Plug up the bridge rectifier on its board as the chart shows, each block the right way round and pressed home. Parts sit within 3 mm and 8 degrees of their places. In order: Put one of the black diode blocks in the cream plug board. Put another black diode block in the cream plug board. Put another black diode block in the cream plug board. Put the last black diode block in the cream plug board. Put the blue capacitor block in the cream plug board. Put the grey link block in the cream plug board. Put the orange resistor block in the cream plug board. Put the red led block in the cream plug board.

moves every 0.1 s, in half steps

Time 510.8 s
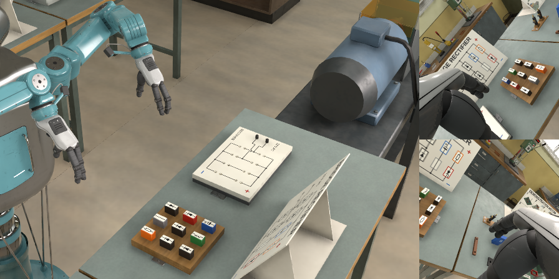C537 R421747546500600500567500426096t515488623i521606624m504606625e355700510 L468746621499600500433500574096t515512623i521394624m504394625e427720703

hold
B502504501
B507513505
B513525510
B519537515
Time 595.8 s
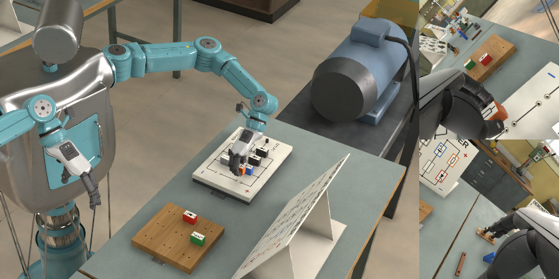C537 R433747523500600500575500434096t515488623i521606624m504606625e357713495 L537802615499600500551500586016t515468624i522438625m504437625e508741687

L504538503
L500524500
hold
hold
hold
L500504500
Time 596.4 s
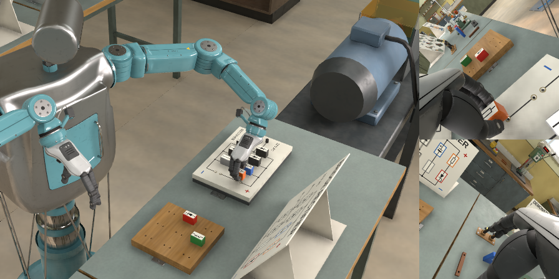C537 R433747523500600500575500434096t515488623i521606624m504606625e357713495 L537806615500600501551500586016t515468624i522438625m504437625e508742686

L502508500
L502512500
L502514500
L500510500t502486495m500505498
hold
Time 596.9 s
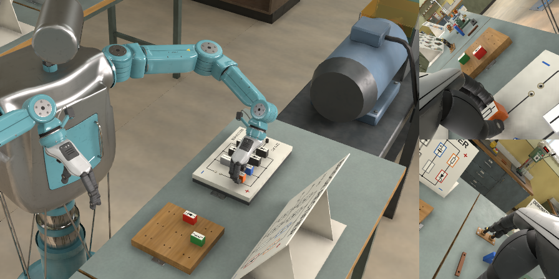C537 R433747523500600500575500434096t515488623i521606624m504606625e357713495 L537809615500600501551500586016t516468624i522438625m504437625e508743685

hold
L500510500t502484495i499512496
L500520502t502482495m500506498
L502520500t502482494i499513495
L502514500
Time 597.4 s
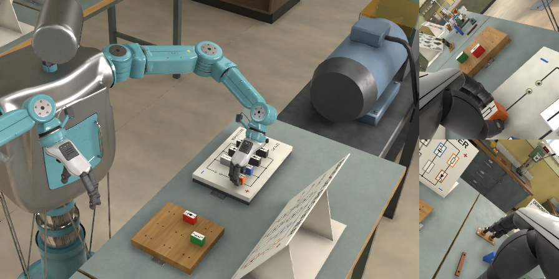C537 R433747523500600500575500434096t515488623i521606624m504606625e357713495 L537811615500600500551500586016t516468624i521438625m504437625e508744685

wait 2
L502508500t502486496i499509497m500504499
L502504500t500495499i500503499m500501500
L502502500t500501500i500499500m500499500
L502498500t500501500i500499500m500499500
L502480502t500502500i500499500m500498500
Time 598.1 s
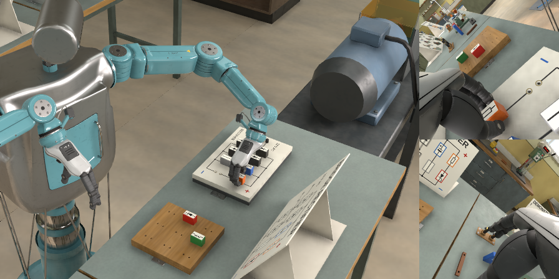C537 R433747523500600500575500434096t515488623i521606624m504606625e357713495 L538811615500600501552499586020t516470624i522436625m504435625e508744685

L500460500t500502500i500498500m500498500
L493454493t500506500i500495500m500494500
L485458482t500506500i500494500
L469466461
L454476445t499503500e506488487
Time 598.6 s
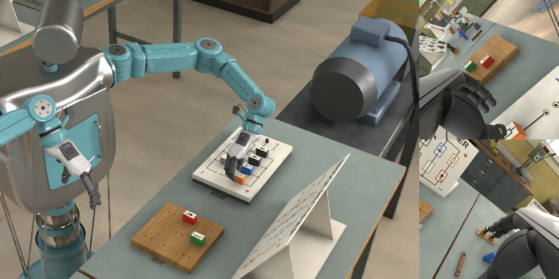C537 R433747523500600500575500434096t515488623i521606624m504606625e357713495 L533800609500600501551499586032t516476624i522429625m504429625e508741686

L442488431e510490475
L435496422e511498469
L433500419e514500458
L433500419
L433498419498502500500
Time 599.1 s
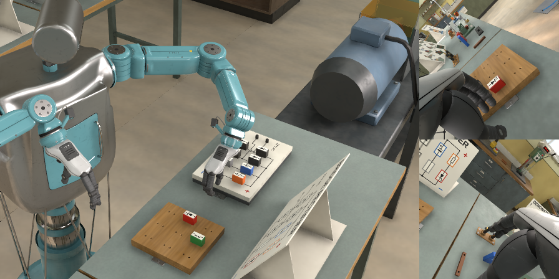C537 R433747523500600500575500434096t515488623i521606624m504606625e357713495 L515799588500600501552499586034t515477624i522429625m504429625e512740676

L433500421
L438504428
L447508437e506500446
L462514456e504498458
L478518474
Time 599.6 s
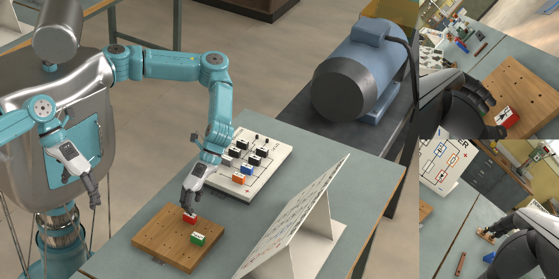C537 R433747523500600500575500434096t515488623i521606624m504606625e357713495 L501801572500600501552499585034t515478624i522429625m504429625e514740662

L490512488
hold
L500500500
hold
L502504500
L500518500
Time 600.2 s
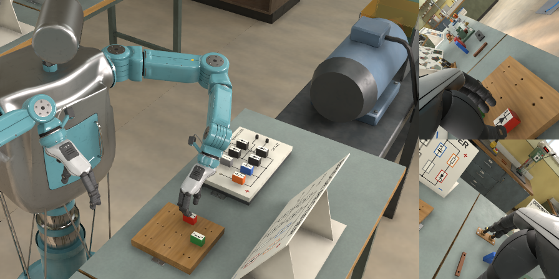C537 R433747523500600500575500434096t515488623i521606624m504606625e357713495 L500802571500600500552500585034t515478624i522429625m504429625e514741660

L496532499t500498500i500502500m500502499
L496544499t500497500i499502500
L498548498t500499500m500502500
L498536500t500499500m500500501
L500518500t501493499i500504499m500502500
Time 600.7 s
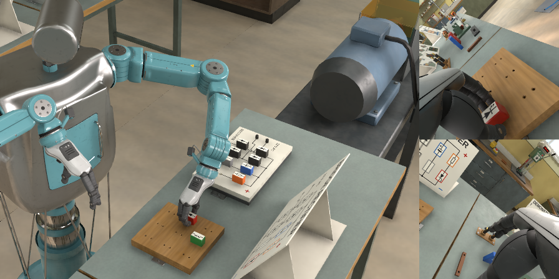C537 R433747523500600500575500434096t515488623i521606624m504606625e357713495 L500813571500600501552500585030t515476624i521431625m504431625e513746659

Lt500500501i501500500m500501500
Lt500495499i500504499m500503499
Lt500501501i500500501m500502500
Lt500497500i500503500m500504500
Lt500498501i500503501m500504501
Lt500496500i500504500m500505500
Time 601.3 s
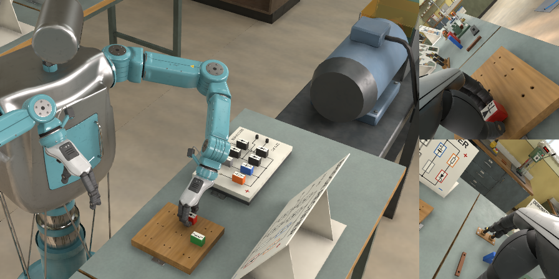C537 R433747523500600500575500434096t515488623i521606624m504606625e357713495 L500813571500600500552500585021t515471624i521435625m504435625e513746659

Lt500496500i500504500m500499500
L500502500t500499500i500501500m500501500
Lt500494498i500504499m500504499
Lt501488496i500509497m500507498
Lt501483494i499512496m500507497
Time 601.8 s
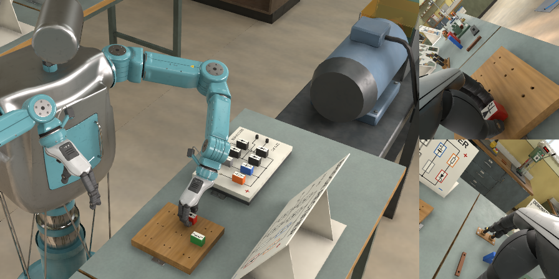C537 R433747523500600500575500434096t515488623i521606624m504606625e357713495 L500813571500600500552500585016t516468624i521437625m504437626e513746659

Lt501484495
hold
L500496500
L500488500
L500472500
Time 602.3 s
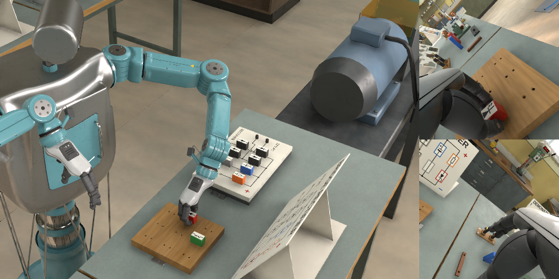C537 R433747523500600500575500434096t515488623i521606624m504606625e357713495 L500812571500600500552500585016t515468624i521437625m503437625e513746659

L500458502
L503450505e503470509
L505452509
L501468506
hold
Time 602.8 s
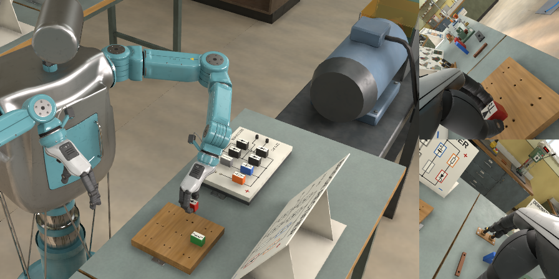C537 R433747523500600500575500434096t515488623i521606624m504606625e357713495 L500801572500600500552500585016t515468624i520437625m503437625e514740661

hold
hold
L504484511
L509470524
L518468545
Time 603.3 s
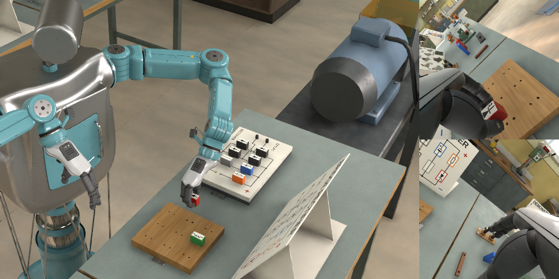C537 R433747523500600500575500434096t515488623i521606624m504606625e357713495 L501797576500600500552500585016t515468624i520437625m503437625e514739664

L527478565
L534488582
L537496592
L536500598e474494581
L536500598e470490576
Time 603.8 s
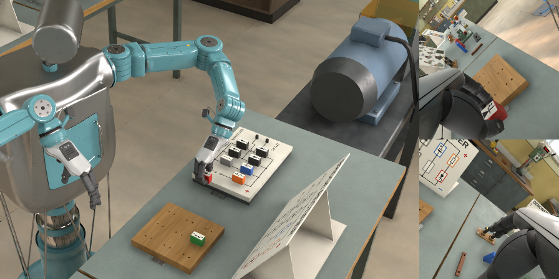C537 R433747523500600500575500434096t515488623i521606624m504606625e357713495 L511795599500600500552500585016t515468624i520437625m503437625e509738684

L536500598
L536502596502498500500
L534508586
L530514573
L521528552
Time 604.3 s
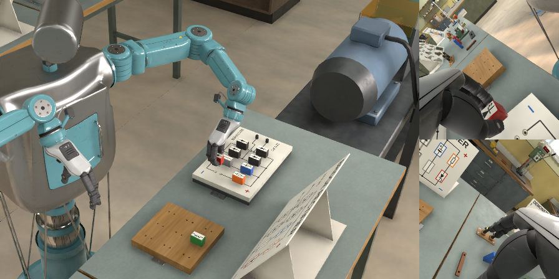C537 R433747523500600500575500434096t515488623i521606624m504606625e357713495 L520797622500600500551500586016t515468624i520437625m503437625e500737701

L514540530
L506544513
L501538504
L500522500
hold
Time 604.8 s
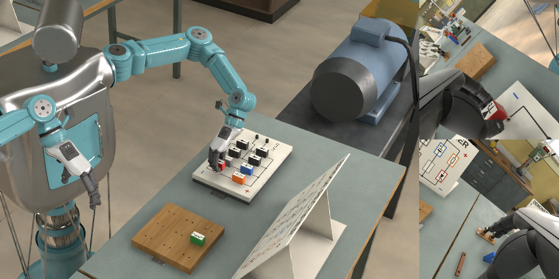C537 R433747523500600500575500434096t515488623i521606624m504606625e357713495 L521806625500600501551500586016t515468624i520437625m503437625e500739701

hold
hold
L500506500500504500500
L500512500500506500500
L500516500
L500516502
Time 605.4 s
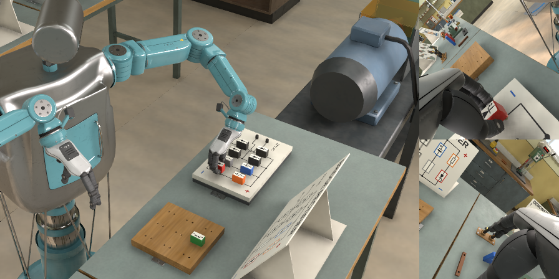C537 R433747523500600500575500434096t515488623i521606624m504606625e357713495 L521808625500600501554499584016t515468624i520437625m503437625e501740701

L500510502
hold
hold
L502510500t501482494i500512496m501507498
L502518500t501481494i500513496
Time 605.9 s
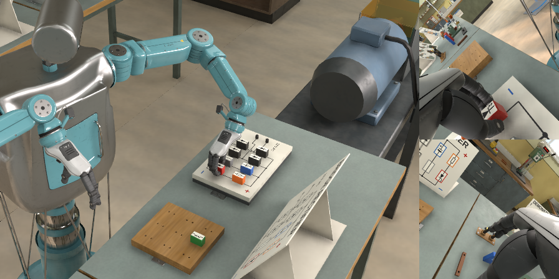C537 R433747523500600500575500434096t515488623i521606624m504606625e357713495 L521811625500600501554500584016t515468624i521437625m504437625e501740700

L500518500t501480493
L500514500
Lm500507497
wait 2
L500508502t500490497i500506498m500504499
L500504502t500499500i500501500m501500500
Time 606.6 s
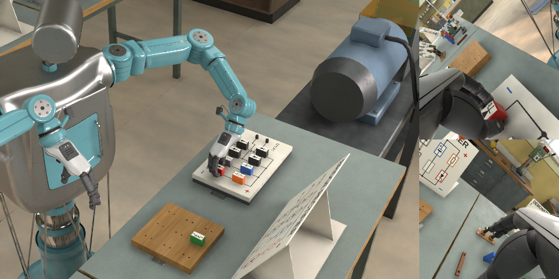C537 R433747523500600500575500434096t515488623i521606624m504606625e357713495 L521811625500600500553500585016t515468624i521438625m504437625e501741700

L500502502t500501500i500499500m500499500
L500496502t500501500i500498500m500498500
L500478502t500502500i500498500m500498500
L502458502t500503500i500498500m500498500
L505448507500494500500t500507500i500493500m500494500
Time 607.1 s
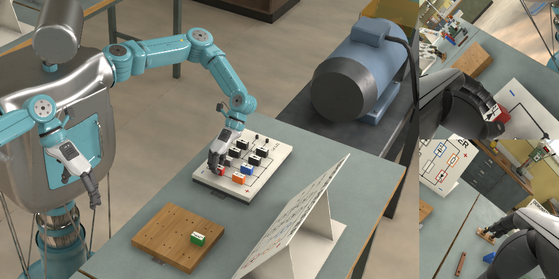C537 R433747523500600500575500434096t515488623i521606624m504606625e357713495 L521807625500600501553499585022t515471624i521434626m504434626e500740701

L508444515500486500500t500502500i500497500m500498500
L515438533500472500500t500506500i500494500m500494500
L523432548500460500500t500510500i500491500m500490500
L531432561500448500500t500516500i500486500m500485500
L536434568500442500500t500518500i500483500m500483500
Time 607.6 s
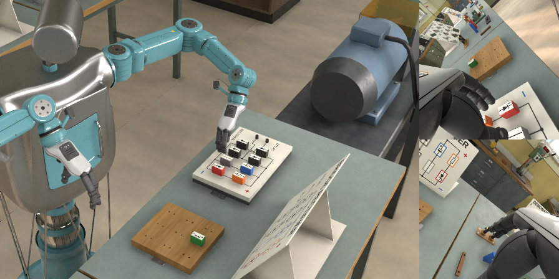C537 R433747523500600500575500434096t515488623i521606624m504606625e357713495 L525791634500600501531499595042t515481624i521424626m504424626e491735712

L540440571500440500500t500518500i500483500m500483500e446496549
L540446573500440500500t500518500i500483500m500483500e450504539
L540450573500438502500t500517498i500485498m500483499e451498533
L538454570500440500500i500491498e457498528
L533460564500446500500
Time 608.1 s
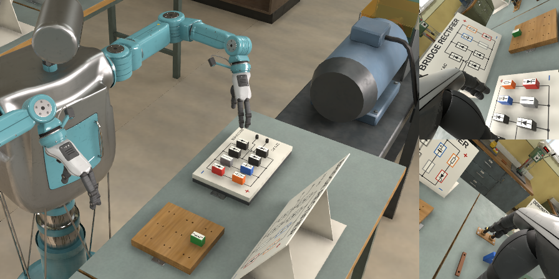C537 R433747523500600500575500434096t515488623i521606624m504606625e357713495 L537775655499600500469500595096t515510623i521396625m504395625e477735723

L530468555500452500500
L522480540500466500500
L515488522500480500500
L506494511
hold
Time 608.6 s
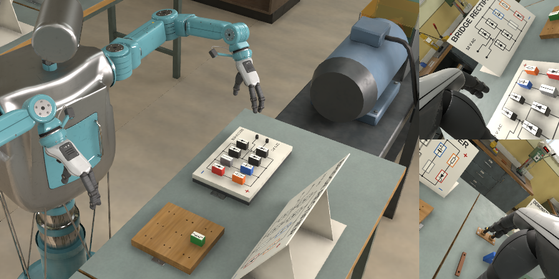C537 R433747523500600500575500434096t515488623i521606624m504606625e357713495 L542769664499600499444500583096t515512623i521395624m504393625e473734725

hold
hold
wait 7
L500500500500498500500
hold
hold
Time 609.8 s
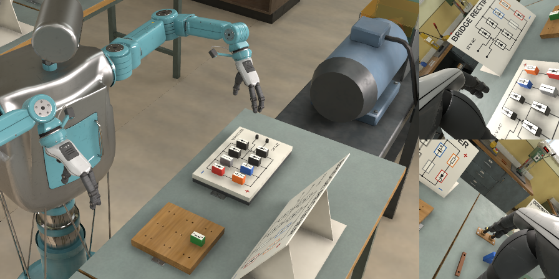C537 R433747523500600500575500434096t515488623i521606624m504606625e357712495 L542769664499600500444500583096t515512623i521395624m504393625e473734725

hold
hold
hold
hold
hold
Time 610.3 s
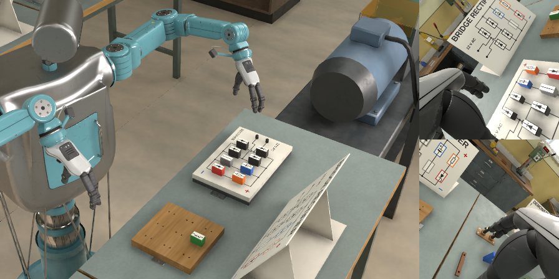C537 R433747523500600500575500434096t515488623i521606624m504606625e357712495 L542769664499600500444500583096t515512623i521395624m504393625e473734725

hold
hold
hold
hold
hold
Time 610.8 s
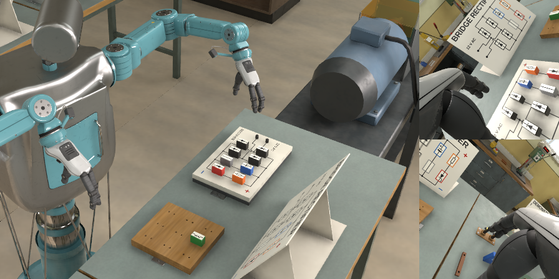C537 R433747523500600500575500434096t515488623i521606624m504606625e357712495 L542769664499600500444500583096t515512623i521395624m504393625e473734725

done
